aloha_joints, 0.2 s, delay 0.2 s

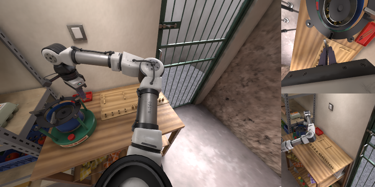R joints 24 109 -79 100 111 -97 -58, 663 239 259, 1 -1 -100, 68 74 0, 5. Torso joints 619. Base. Camera 252 -13 616, 72 -12 -68, -16 -99 0
[0.411, 1.911, -1.379, 1.741, 1.930, -1.698, -1.013, 0.05, 0.619, 0.000, 0.000, 0.000]

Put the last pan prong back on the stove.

[0.356, 2.007, -1.365, 1.662, 2.019, -1.722, -0.693, 0.00, 0.619, 0.000, 0.000, 0.000]
